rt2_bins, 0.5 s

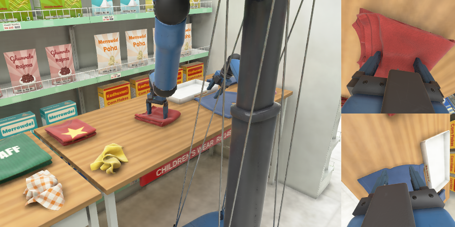R 398 -290 929, 47 20 -86, 88 -3 48, 60. L 526 4 824, 0 0 -100, -90 -43 0, 94. Base. Camera -702 770 1454, 75 -52 -40, -58 -82 -1

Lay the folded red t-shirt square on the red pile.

0 128 128 128 128 128 128 92 120 133 128 128 128 157 1 128 128 128
